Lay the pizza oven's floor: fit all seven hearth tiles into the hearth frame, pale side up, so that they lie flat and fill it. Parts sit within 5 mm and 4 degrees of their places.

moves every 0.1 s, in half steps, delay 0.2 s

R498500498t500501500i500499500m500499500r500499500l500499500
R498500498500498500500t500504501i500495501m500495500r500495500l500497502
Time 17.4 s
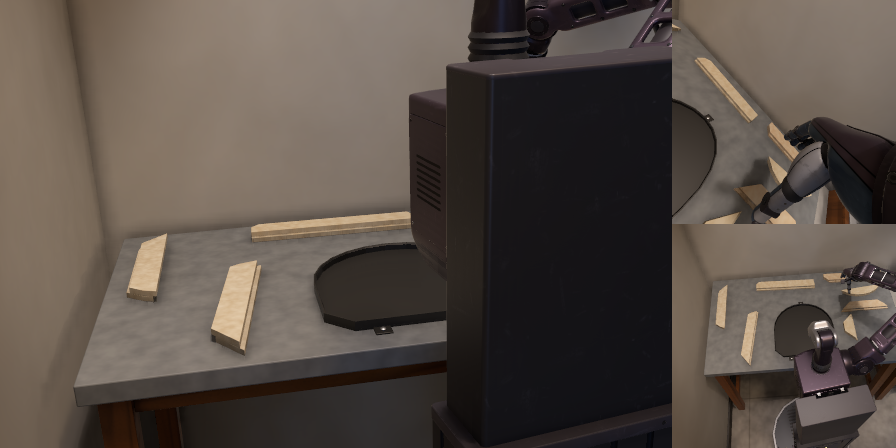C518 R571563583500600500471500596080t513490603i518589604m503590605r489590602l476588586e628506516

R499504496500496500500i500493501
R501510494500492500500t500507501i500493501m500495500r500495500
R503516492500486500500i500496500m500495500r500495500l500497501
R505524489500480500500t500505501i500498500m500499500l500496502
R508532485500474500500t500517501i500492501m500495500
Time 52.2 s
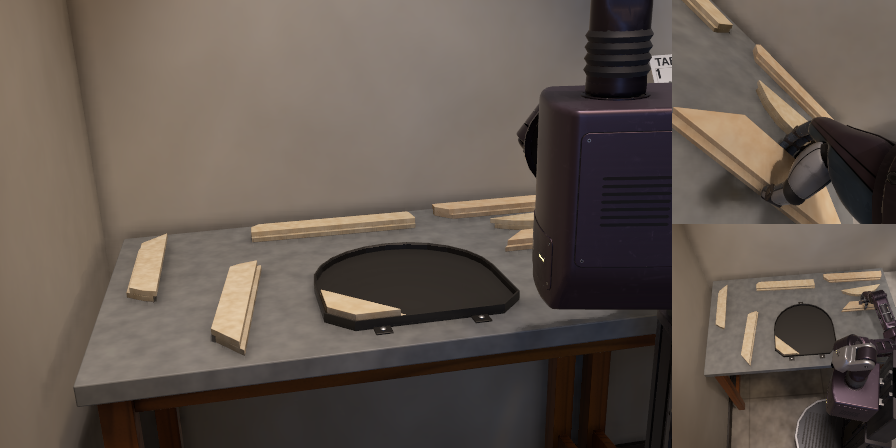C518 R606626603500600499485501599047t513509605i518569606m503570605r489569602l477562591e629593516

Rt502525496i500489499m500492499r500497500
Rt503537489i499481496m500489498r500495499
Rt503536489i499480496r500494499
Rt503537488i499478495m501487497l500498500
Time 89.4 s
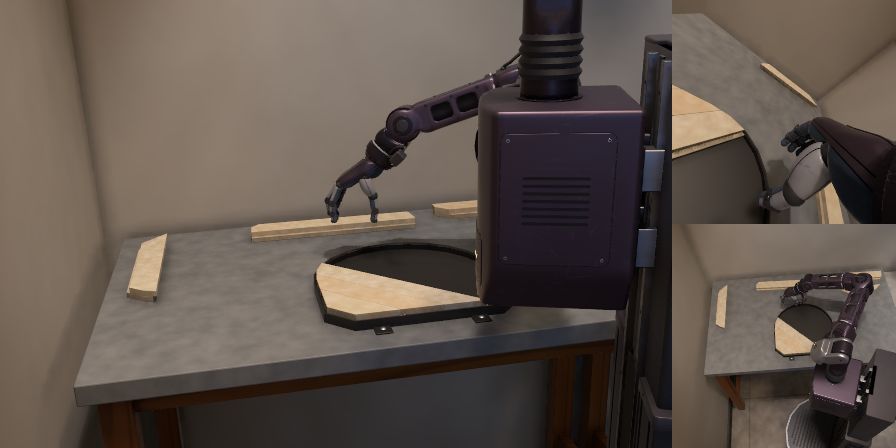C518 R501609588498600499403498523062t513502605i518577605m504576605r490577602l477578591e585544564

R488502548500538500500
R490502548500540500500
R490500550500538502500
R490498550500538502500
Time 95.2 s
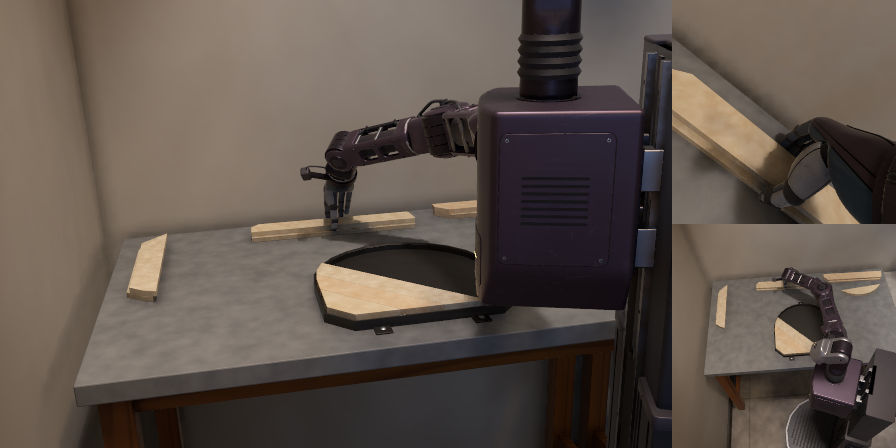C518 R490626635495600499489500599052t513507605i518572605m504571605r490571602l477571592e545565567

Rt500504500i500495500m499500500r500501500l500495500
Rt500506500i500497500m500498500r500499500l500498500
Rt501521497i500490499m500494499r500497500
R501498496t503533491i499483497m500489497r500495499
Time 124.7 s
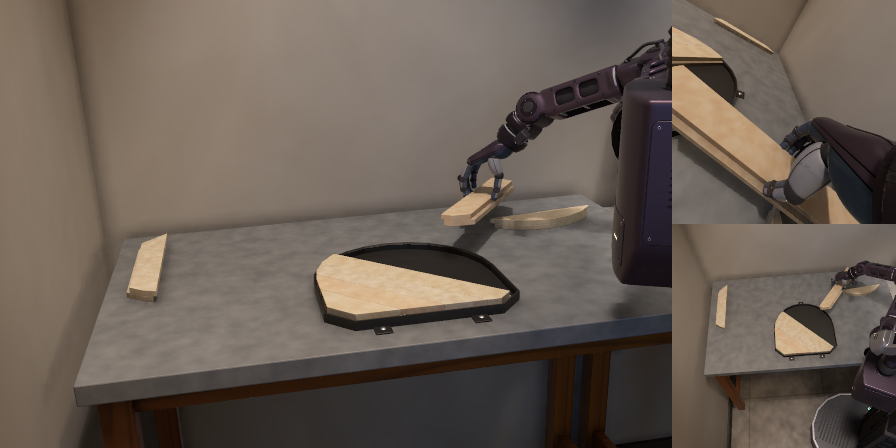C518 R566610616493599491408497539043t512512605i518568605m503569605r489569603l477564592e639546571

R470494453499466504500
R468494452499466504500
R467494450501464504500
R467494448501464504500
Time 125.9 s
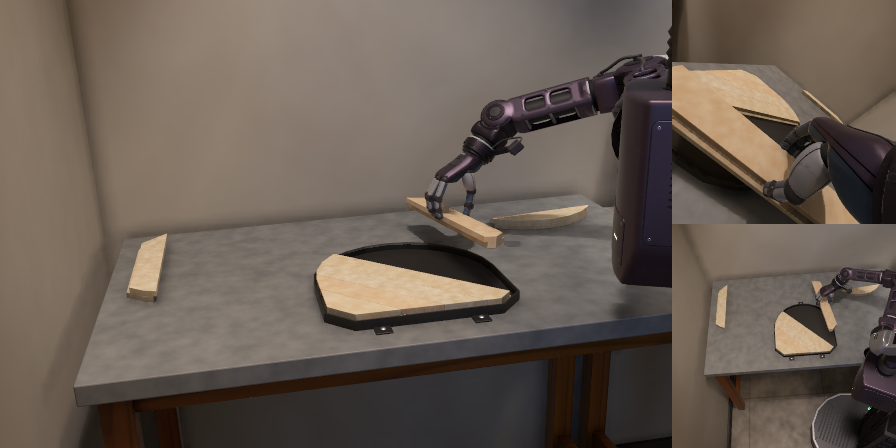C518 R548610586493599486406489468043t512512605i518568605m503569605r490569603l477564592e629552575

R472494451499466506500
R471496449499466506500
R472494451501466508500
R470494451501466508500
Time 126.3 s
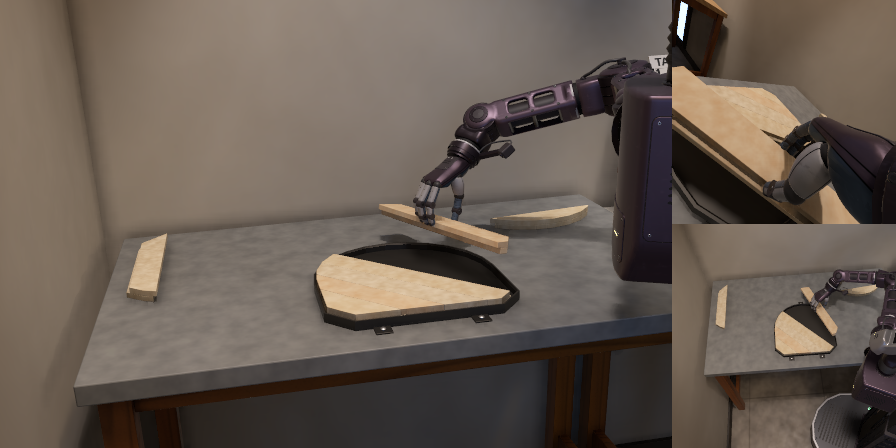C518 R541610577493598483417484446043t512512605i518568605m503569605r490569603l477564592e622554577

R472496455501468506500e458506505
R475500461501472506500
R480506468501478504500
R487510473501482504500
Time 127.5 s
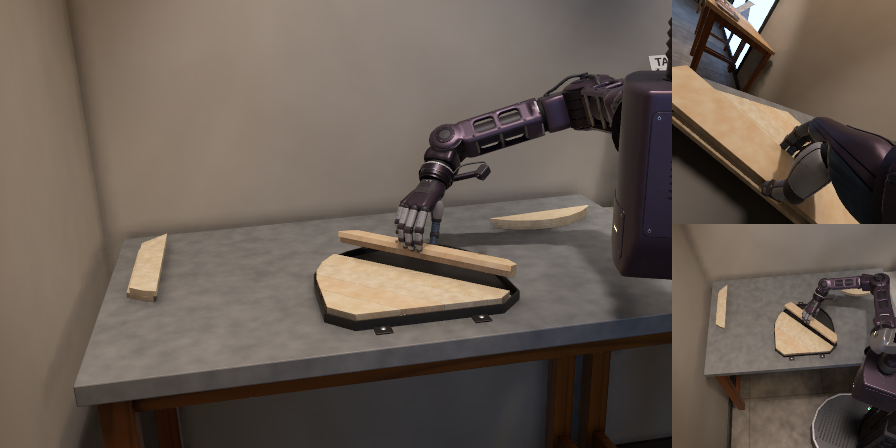C518 R533616563492598481442480421043t514512605i518568605m503568605r489568602l477564592e609559578

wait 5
R501494496
R501496496t501538487
R501500494502498500500
R499502494502496500500
R499504492504496499500
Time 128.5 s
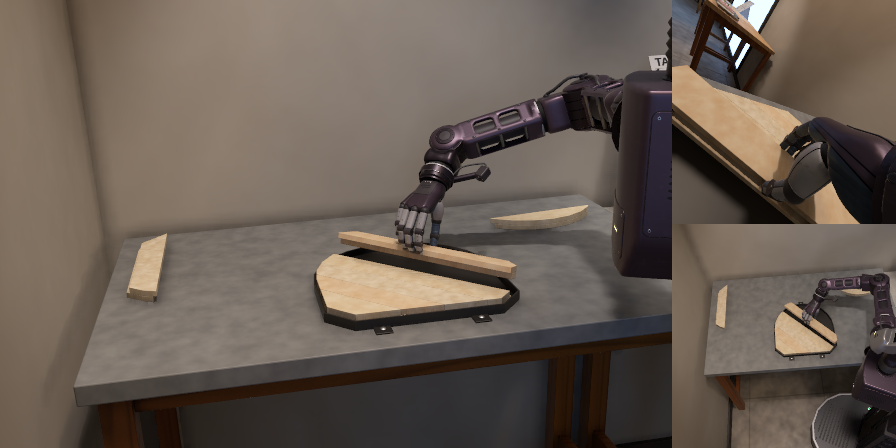C518 R533617563492598481442480421043t514512605i518568605m503568605r489568602l477564592e609559578

R499504494504496499500
R499504494
R499504494502498500500
R499506494502498500500
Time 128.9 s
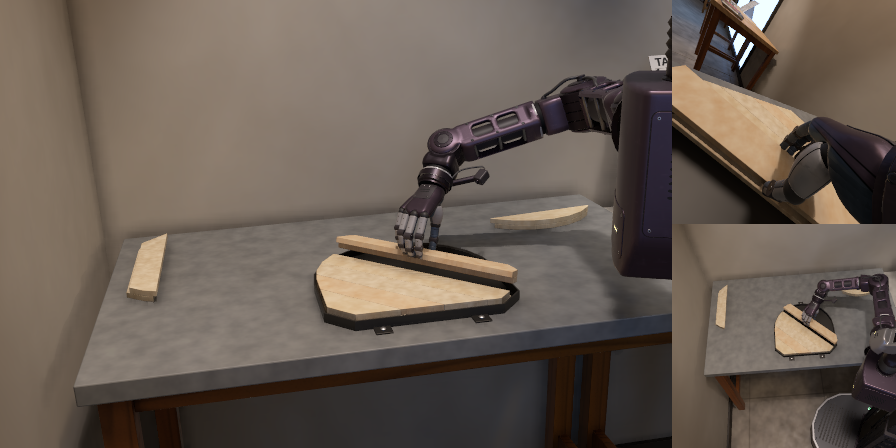C518 R533619562493598483444482419043t513512605i518568605m503568605r489568602l477564592e608560578

R501504496
R502504498
R502502498
R502502498
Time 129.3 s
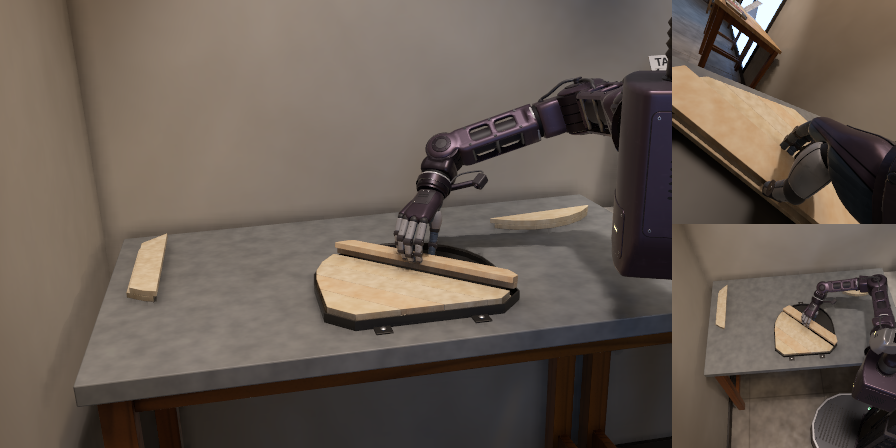C518 R532621561493598483445482418043t513512605i518568605m503568605r489568602l477564592e607560578

R502502498
R500500498
R500498498
hold
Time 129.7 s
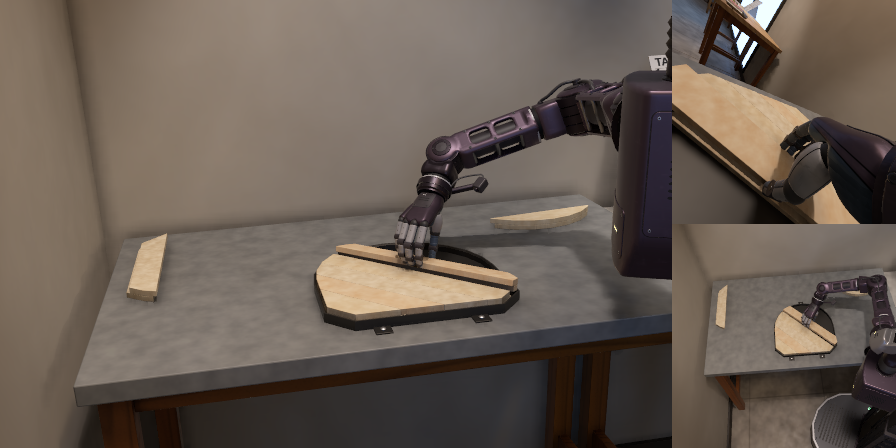C518 R532622562493598483445482419043t513512605i517568605m503568605r489568602l477564592e607561578

R501496496
R501498496
hold
hold
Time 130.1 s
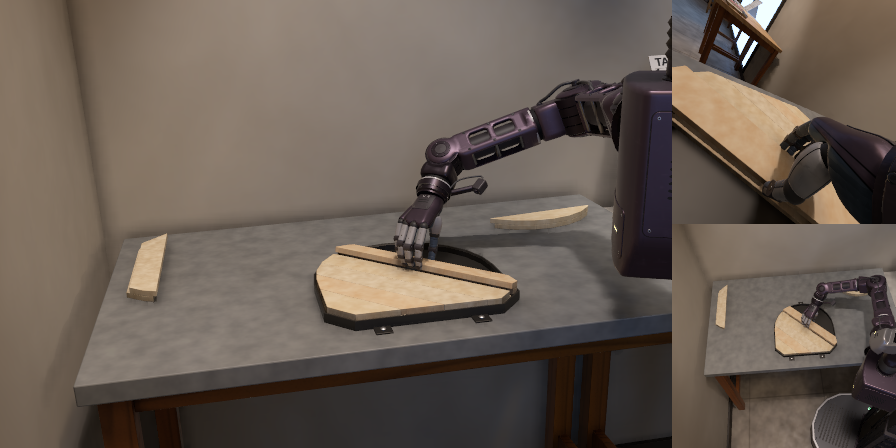C518 R532623561493598483445482419043t513512605i517568605m503568605r489568602l477564592e606561578

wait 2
R502496500
hold
R502496500
R502496500500502500500
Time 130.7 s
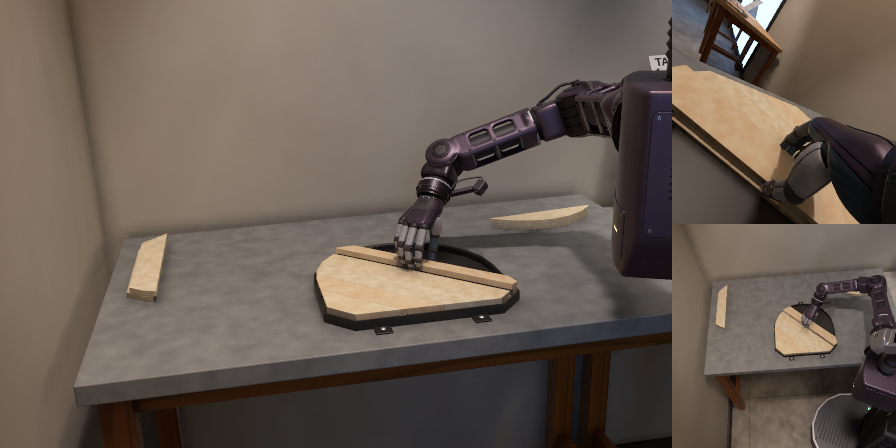C518 R532623562493598483445482419043t513512605i517568605m503568605r489568602l477564592e606561578

hold
R502496500
hold
R502498498
hold
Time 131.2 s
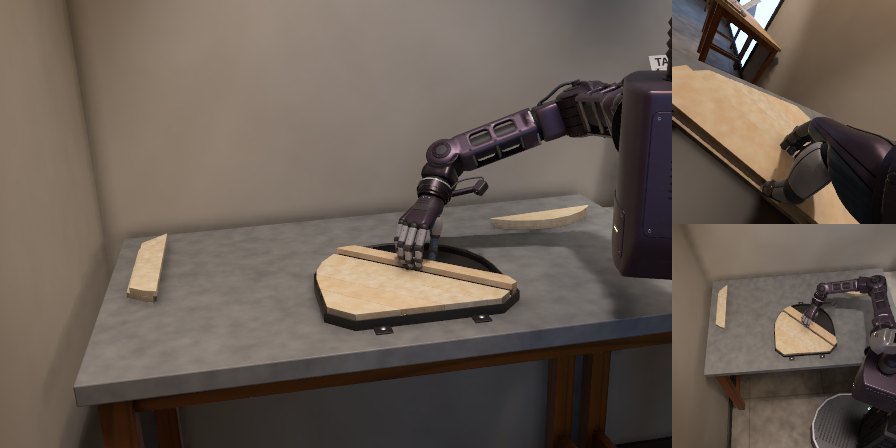C518 R532623562493598483444482419043t513512605i517568605m503568605r489568602l477564592e607561578

hold
hold
R502494498
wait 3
R502494498
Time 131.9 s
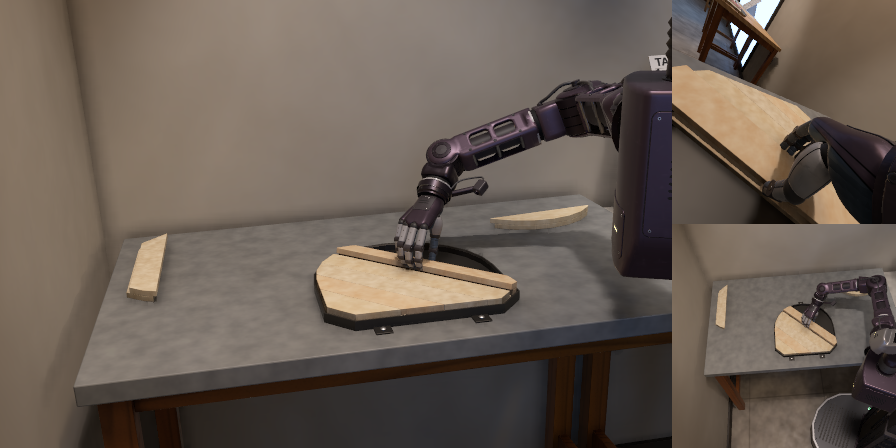C518 R532623562493598483444482419043t513512605i517568605m503568605r489568602l477564592e607561578

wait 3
R502498498t500528493i500486498m501491498r500497500
Rt500508499i500496500m500497500r500499500
Rt500499500i500501500m500501500r500501500l500501500
Rt500497500i500503500m500503500r500503500l500504500
R502498498t500494500i500505500m500505500r500505500l500506500
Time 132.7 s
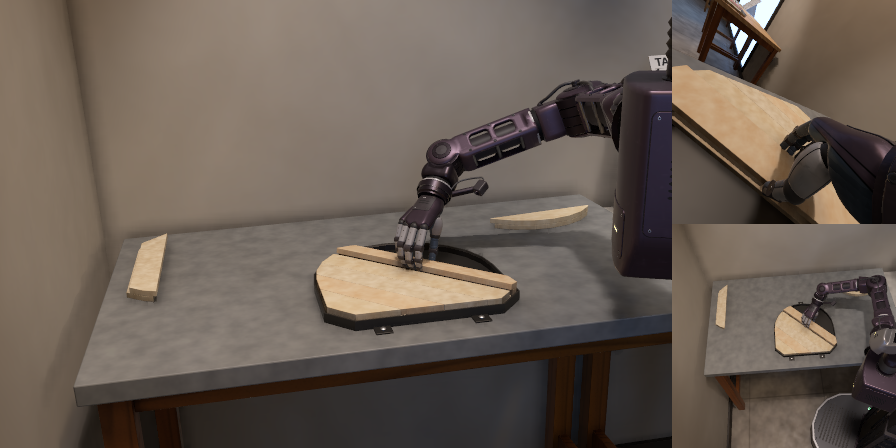C518 R532623562493598483444482419046t513511605i517570605m503569606r489569602l477564592e607561578

Rt500491500m500505500r500505500l500509500
Rt500495500i500502500m500502500r500502500
hold
Rt500501500i500499500l500501500
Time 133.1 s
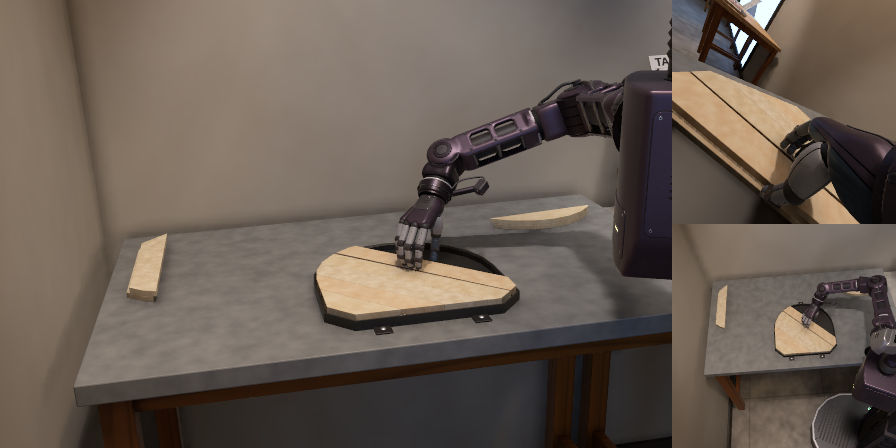C518 R533623562493598483444482419057t513505605i517574606m503574606r489574602l477573592e607561578

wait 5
R498500498
hold
hold
hold
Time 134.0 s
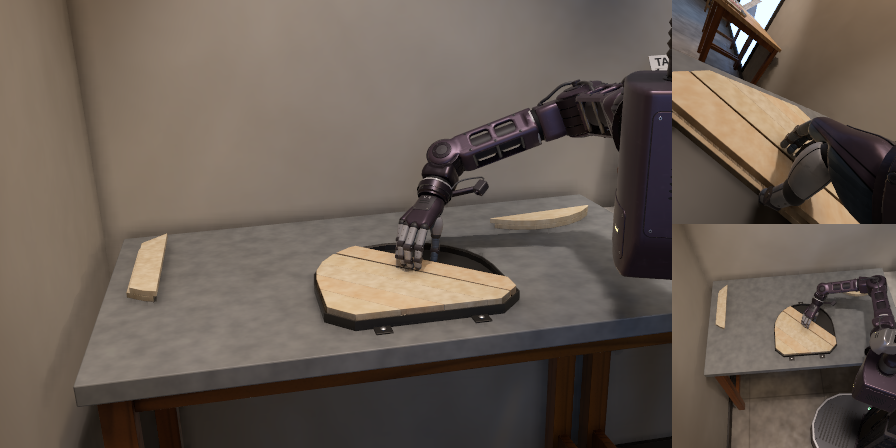C518 R532624562493598483444482419056t513505605i517573605m503574606r489574602l477575592e606561578

hold
R500500498
hold
R498500498
R494498499
R492498499
R490498501
R490498501
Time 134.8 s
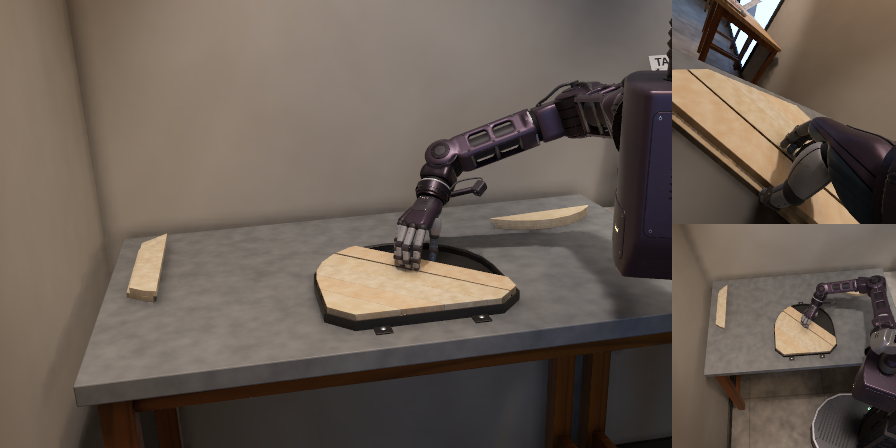C518 R531624562493598483444482419056t513505605i517573605m503574606r489574602l477575592e605562578

R490498499
R494500497
R495500495
hold
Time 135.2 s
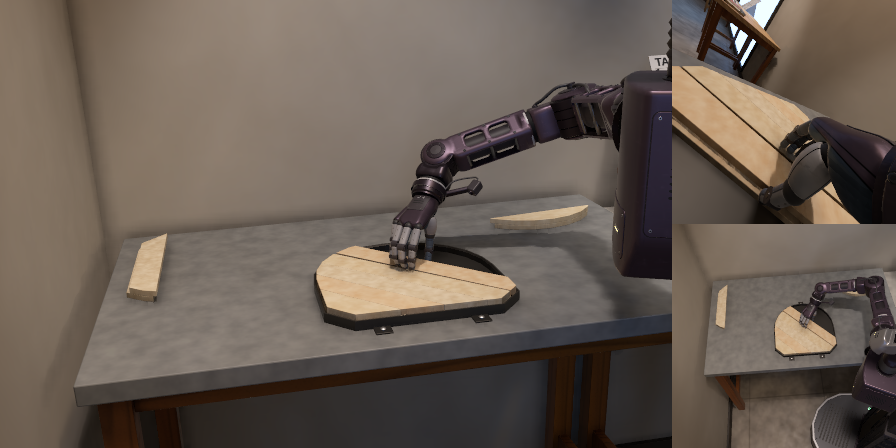C518 R530624562493598483444482419056t513505605i517573605m503574606r489574602l477575592e604562578

R497498494
R497498494t499502500
R497498492
R499500494
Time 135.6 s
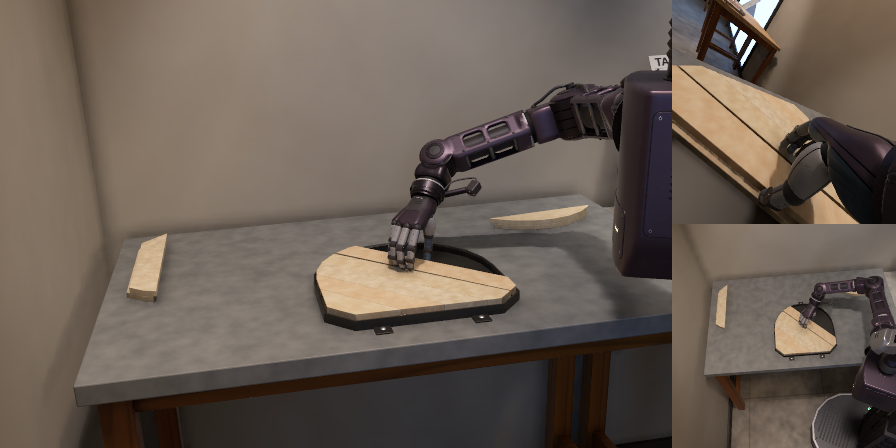C518 R529624562493598483444482419058t513503605i517573605m503574606r489574602l477575592e604563578

Rt499504500
R499500496
Rt500506500
hold
Rt500507500
hold
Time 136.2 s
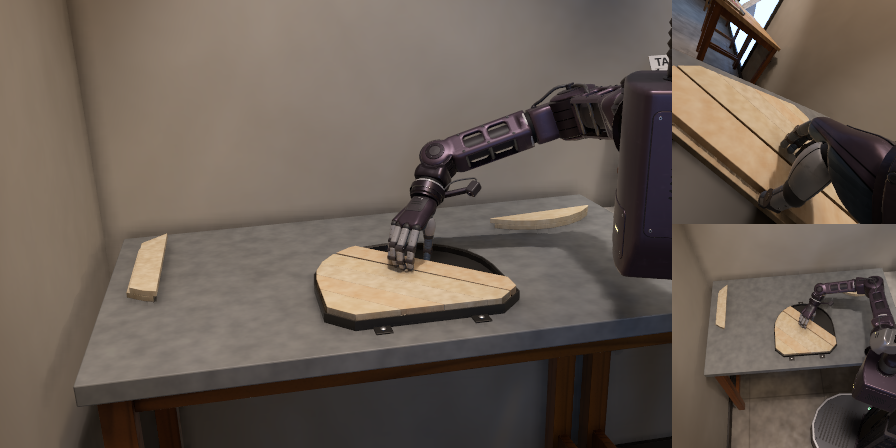C518 R529624561493598483444482419058t512503604i517573605m503574606r489574602l477575592e604563578

Rt500506500
R498498496
R497498494
R497498494
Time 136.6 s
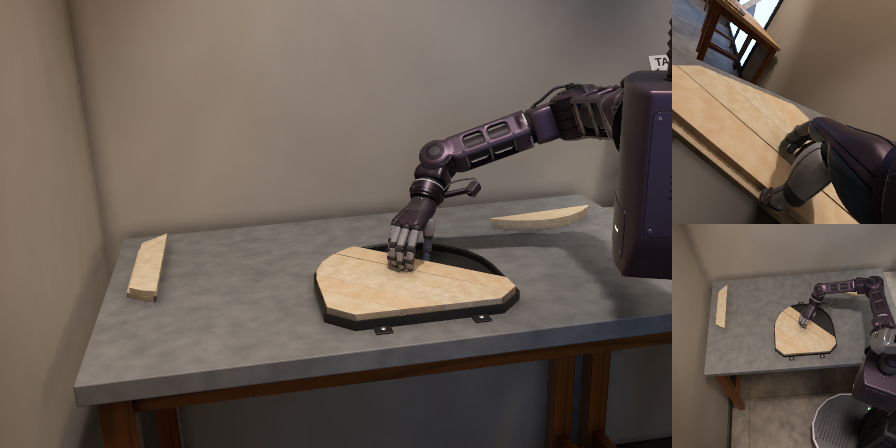C518 R529624561493598483444482419056t512505604i517573605m503574606r489574602l477575592e603563578

R497498494t500505500
R497498494
R497498494
R497498492t500506500
hold
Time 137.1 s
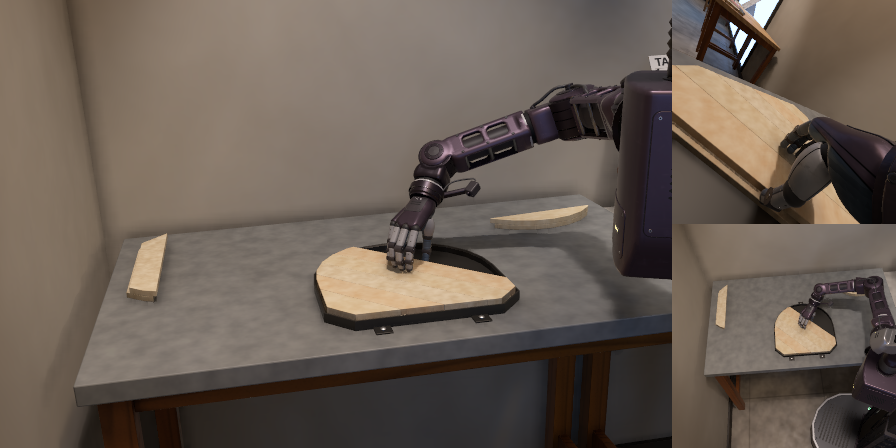C518 R529624561493598483444482419056t512504604i517573605m503574606r489574602l477575592e603563578

hold
Rt501506501i500501500m500501500r500502500l500502499
Rt501505501i500503500m500503500r500503500l500503499
R499496496
R500492500
R502486502
R502476500502500498500
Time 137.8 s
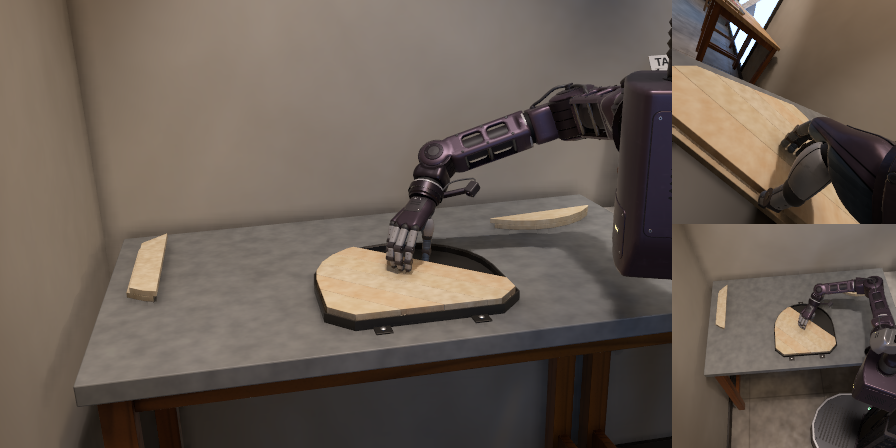C518 R528623561493598483444482419060t512503605i517576606m503576606r489576602l477577591e603563578

R502468498506500497500t500504500
R500460498510502497500t500499500
R499454494513500494500t499496500
R499454492517500492500t499495500
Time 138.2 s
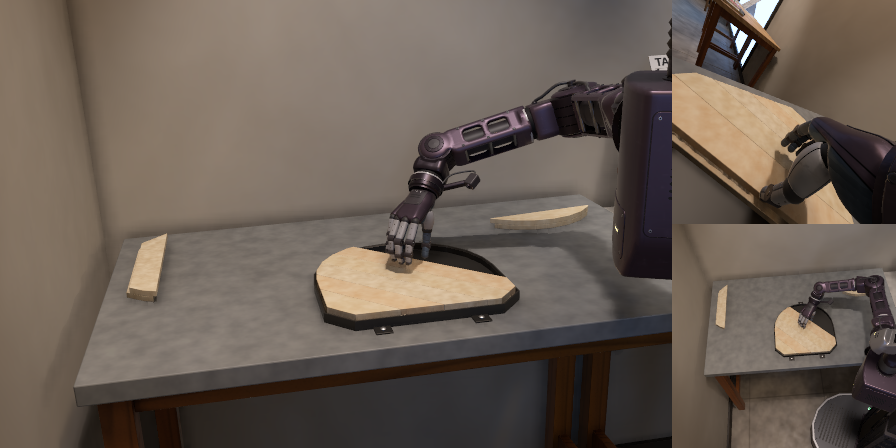C518 R529618561494599486444485419056t513508605i517576606m503576606r489576602l477578591e605560578

R497458490519500492500
R497470492515500494500
R497480494510500497500
hold
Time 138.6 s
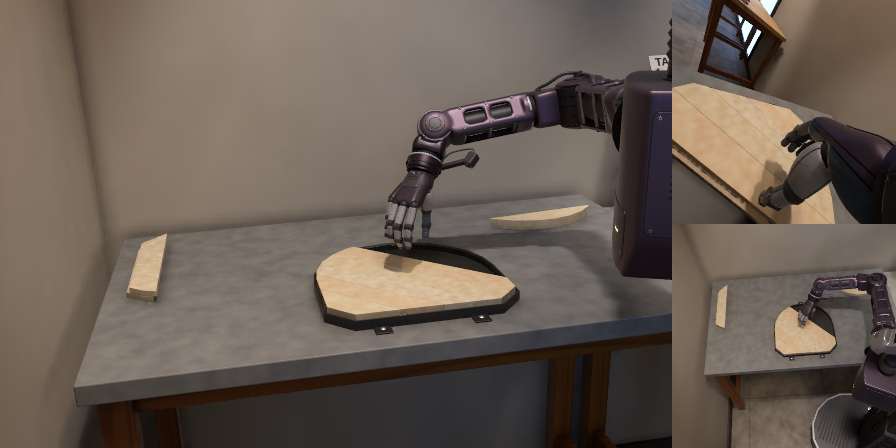C518 R528609560499600498443498418061t512503605i517576606m503577606r489576602l477578591e605557578

hold
hold
B502501499
B506504498
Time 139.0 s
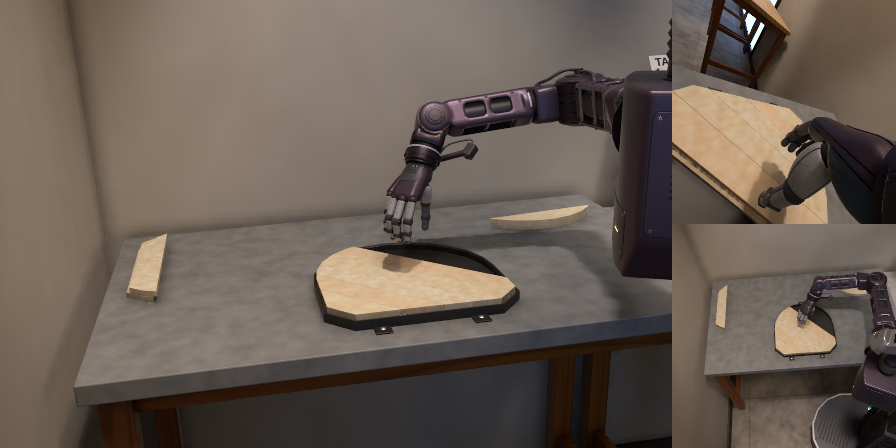C518 R528608560500600500443500418061t512503605i517576606m503577606r489576602l477578591e605557578

B514509495
B522514492
B529519489
B536523486
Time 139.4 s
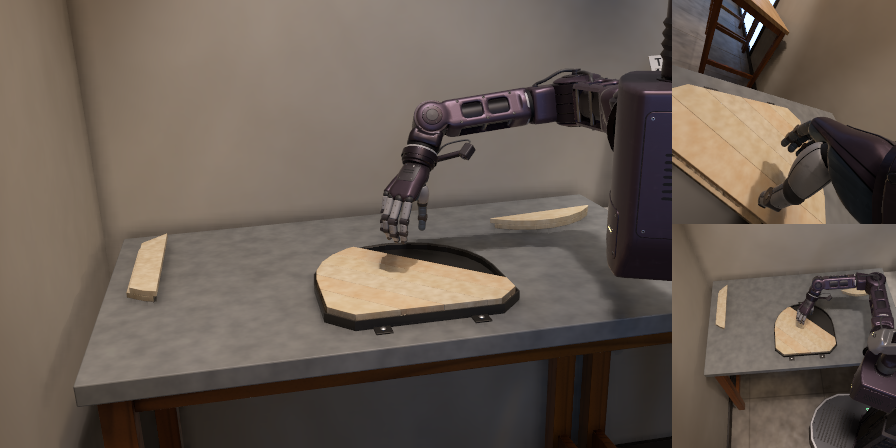C518 R525608560500600500442500419061t512503605i517576606m503577606r489576602l477578591e600557577

B542527484
B547530482
B553533480
B557536479
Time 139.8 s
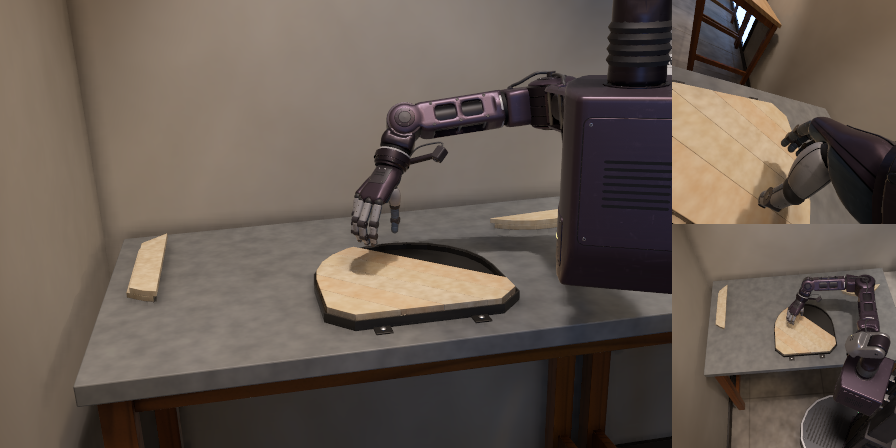C518 R510608558500600500438500421061t512503605i517576606m503577606r489576602l477578591e587557572

B560538478
B562539477
B562538476
B563539476
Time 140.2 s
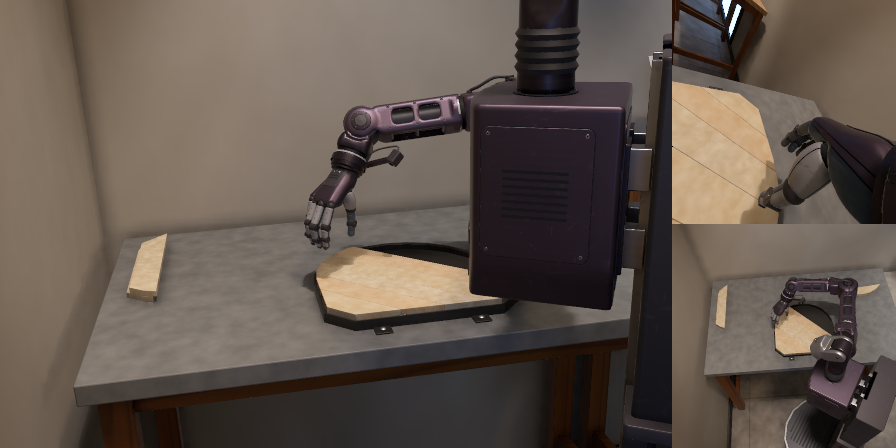C518 R488608557500600500434500425061t512503605i517576606m503577606r489576602l477578591e566557566

B561539477
B560538477
B558536478
B554533480
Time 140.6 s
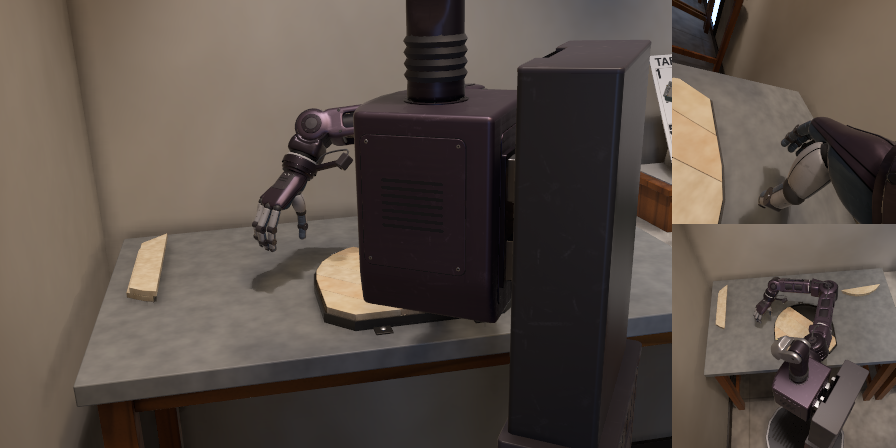C518 R466609558500600500429500430061t512503605i517576606m503577606r489576602l477578591e544557562

B548530482
B543528483
B537524486
B530520489
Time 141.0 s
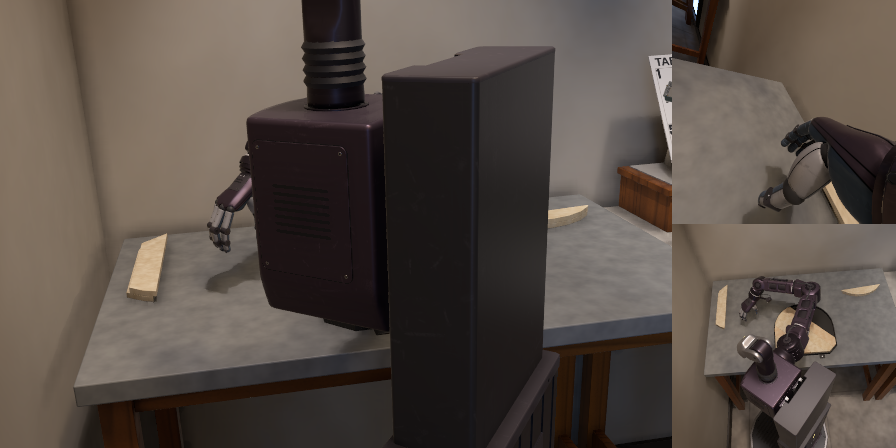C518 R448609560500600500425500434061t512503605i517576606m503577606r489576602l477578591e527557559

B524515491
B516510494
R502498498 B508505497
hold
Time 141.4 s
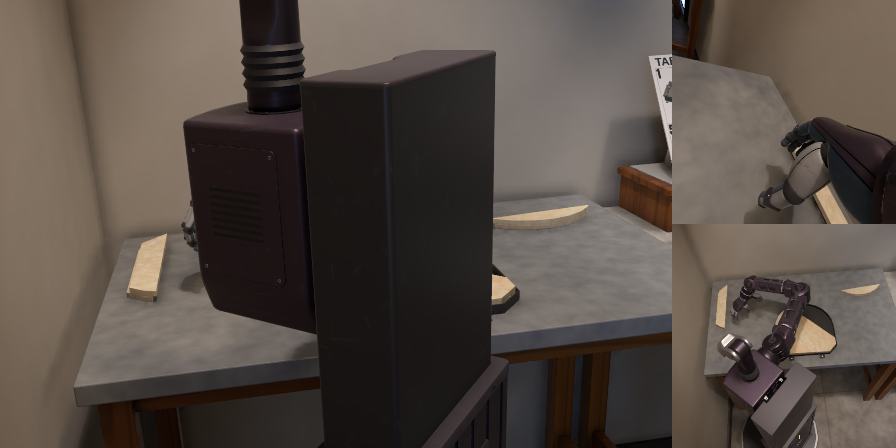C518 R438609561500600500423500436061t512503605i517576606m503577606r489576602l477578591e518557558

hold
hold
hold
hold
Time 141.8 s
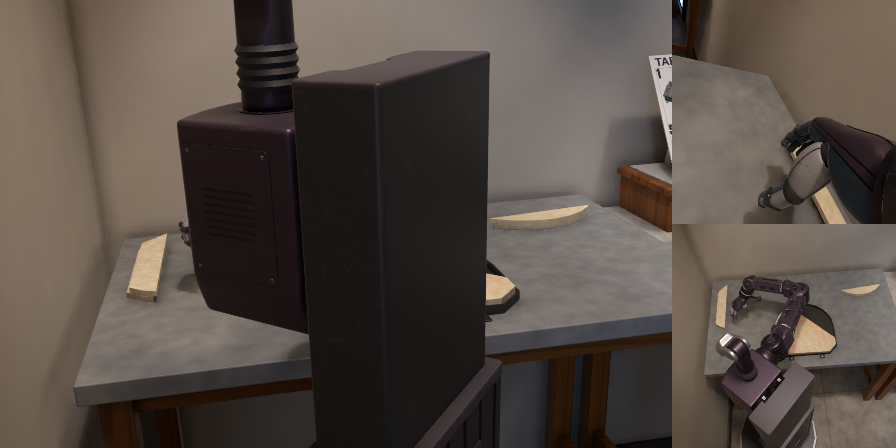C518 R439608561500600500423500436061t512503605i517576606m503577606r489576602l477578591e517557558

R494498501500502500500
R487498508500506500500
R474498517498512500500
R459500525498516500500
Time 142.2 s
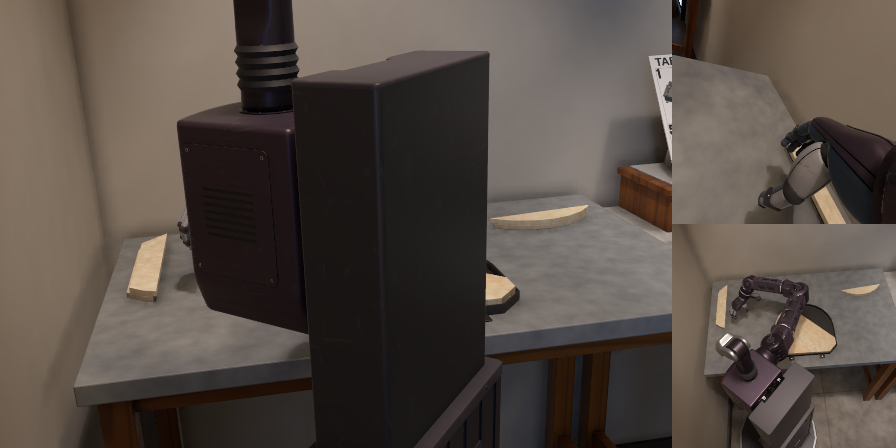C518 R437608561500600500422500437061t512503605i517576606m503577606r489576602l477578591e516557558

R444500535498522500500
R433500545498528500500
R426498552496534501500
R420498554496538501500
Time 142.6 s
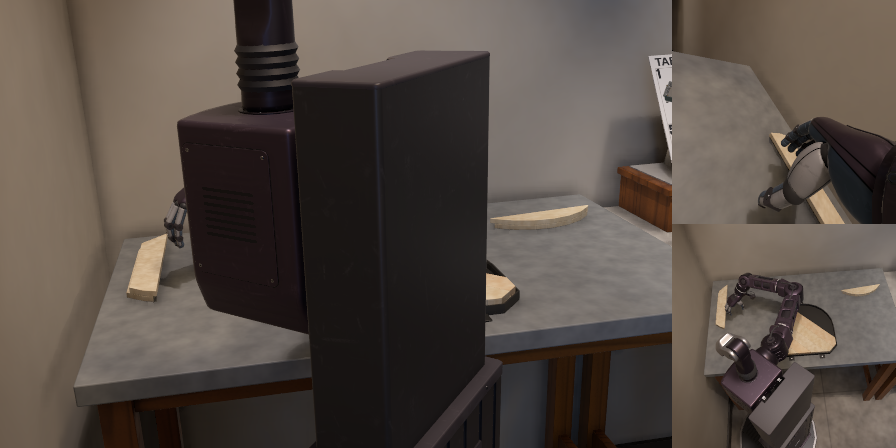C518 R427608569500600497414499449061t512503605i517576606m503577606r489576602l477578591e507559560

R420500554498536498500
R422504550498534498500e417502498
R433512543498528500500
R448516533500524500500
